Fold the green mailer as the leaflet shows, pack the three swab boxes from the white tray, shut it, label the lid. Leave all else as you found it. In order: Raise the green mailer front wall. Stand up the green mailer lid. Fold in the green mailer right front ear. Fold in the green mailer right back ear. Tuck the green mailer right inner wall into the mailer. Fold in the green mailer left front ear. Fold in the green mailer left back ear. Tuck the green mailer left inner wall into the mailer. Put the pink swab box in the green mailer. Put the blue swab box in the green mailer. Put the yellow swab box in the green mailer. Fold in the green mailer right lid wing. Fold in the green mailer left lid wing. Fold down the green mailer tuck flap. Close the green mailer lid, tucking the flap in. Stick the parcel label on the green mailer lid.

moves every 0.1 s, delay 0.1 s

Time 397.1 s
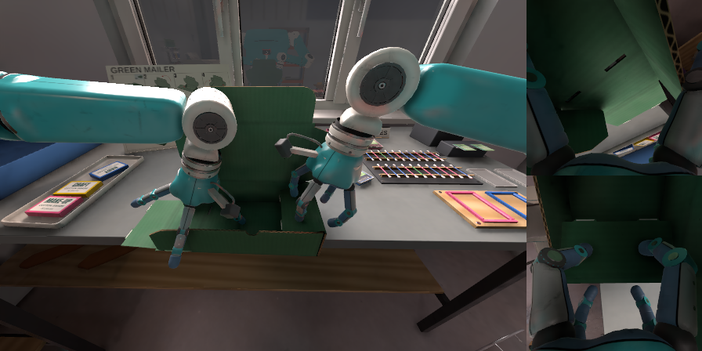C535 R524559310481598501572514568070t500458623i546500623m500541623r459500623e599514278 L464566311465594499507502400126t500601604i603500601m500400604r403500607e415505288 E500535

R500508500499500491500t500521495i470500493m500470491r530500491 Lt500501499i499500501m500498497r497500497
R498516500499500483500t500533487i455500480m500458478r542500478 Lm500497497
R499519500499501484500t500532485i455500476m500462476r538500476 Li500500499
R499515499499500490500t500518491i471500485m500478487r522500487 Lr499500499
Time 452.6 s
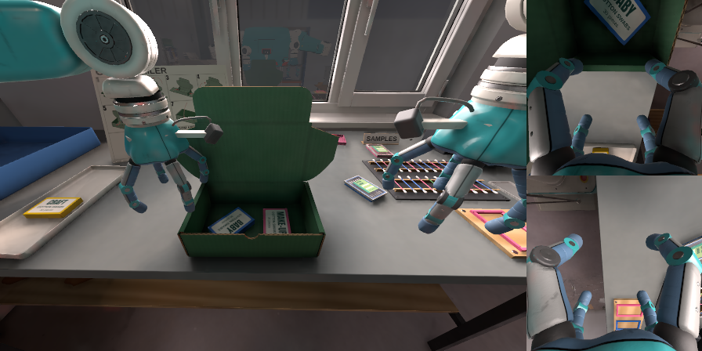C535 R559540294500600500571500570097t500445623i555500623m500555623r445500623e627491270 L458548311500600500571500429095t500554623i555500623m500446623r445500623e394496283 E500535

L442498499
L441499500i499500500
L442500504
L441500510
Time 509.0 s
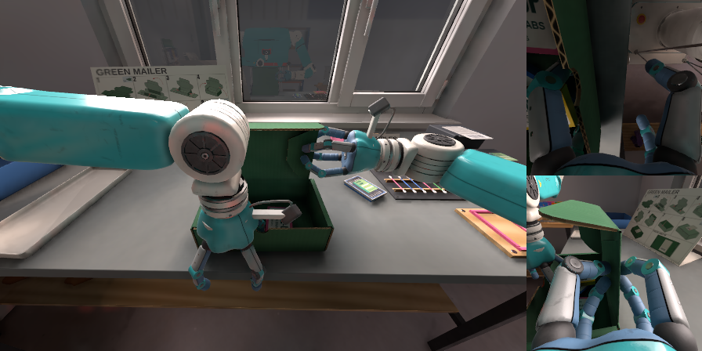C535 R521539329402503519516567573013t500486619i513500619m500513619r485500619e605532254 L489569291500600498570499429095t500554624i555500623m500446623r446500623e417507287 E500535

R501499500t500471504i530500503m500529503r472500503
R502499499t500473503m500525503r470500502
R503499499t500487501i515500502m500515502r474500501
R503498499t500499500m500505501r482500499
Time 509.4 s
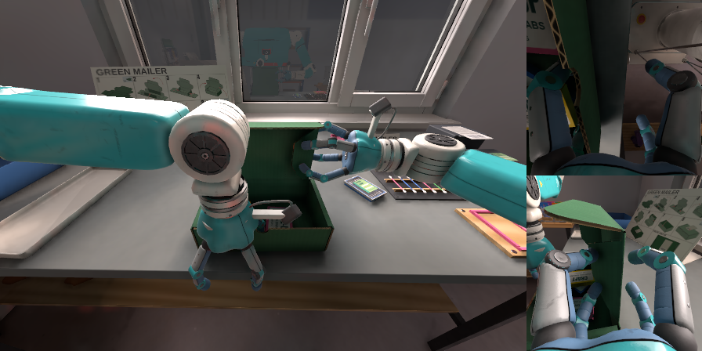C535 R522539329402503519516567573059t500462623i535500622m500535622r463500622e605532254 L489569291500600498570499429095t500554624i555500623m500446623r446500623e417507287 E500535

Ri500500501r500500501
R502499500t500502501r509500501
R503499499r511500501
R503499499
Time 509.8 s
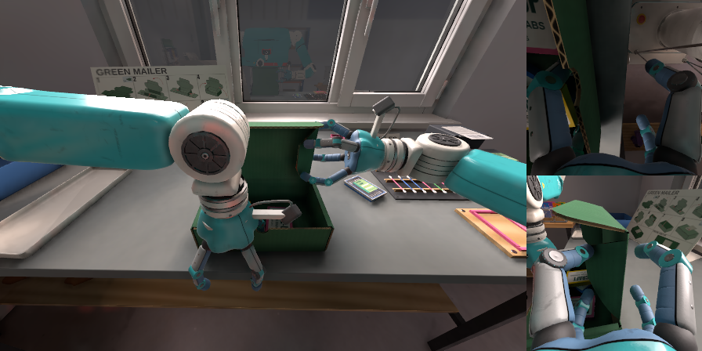C535 R523538328402503519516567573067t500460623i540500623m500540623r453500623e606532253 L489569291500600498570498429095t500554624i555500623m500446623r446500623e417507287 E500535

R504499500t500502500r504500500
R504499500
R504499500
R504499499
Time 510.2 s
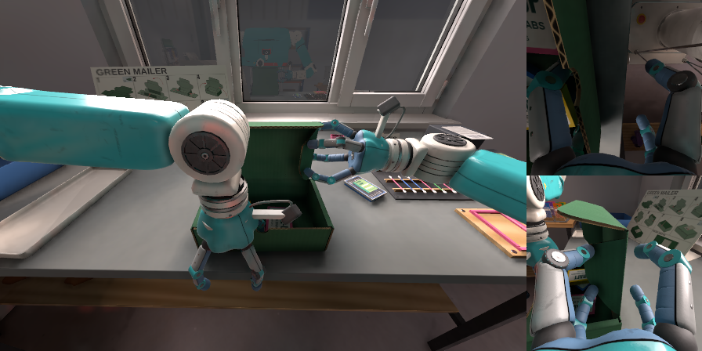C535 R524538328402503519516567573066t500461624i540500623m500540623r460500623e607532252 L489569291500600498570499429095t500554624i555500623m500446623r446500623e417507287 E500535

R505499499
R508500498 Li505500501
R512500497t500500499e509497496
R516499498t500499500
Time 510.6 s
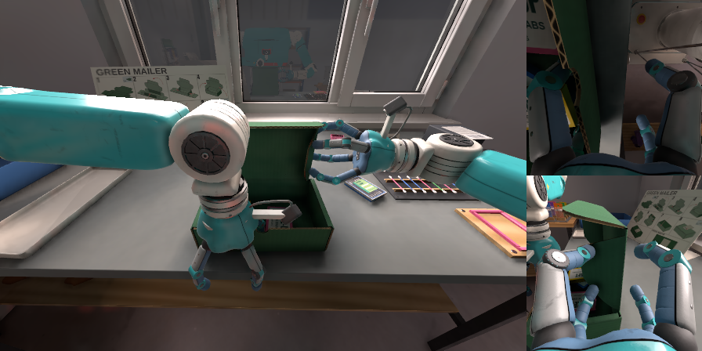C535 R527538327402503519516567573065t500461623i540500623m500540623r460500623e609532251 L489569291500600498570498429095t500554624i555500623m500446623r446500623e417507287 E500535

R519499500t500499500
R523500500
R527500499 Li505500500
R520499499
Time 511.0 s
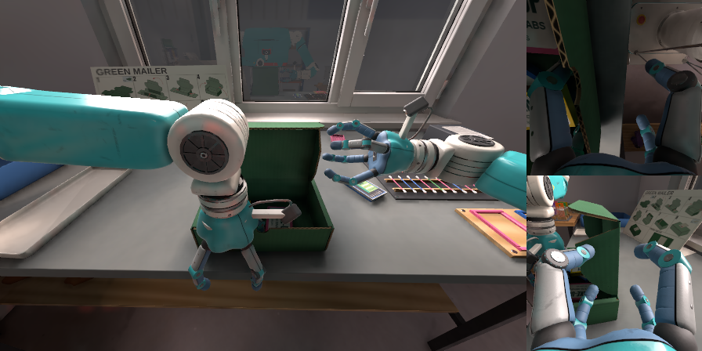C535 R535538327402503519516567573066t500461623i540500623m500540623r460500623e613530249 L489569291500600498570498429095t500554624i554500624m500446623r446500623e417507287 E500535

hold
hold
hold
hold
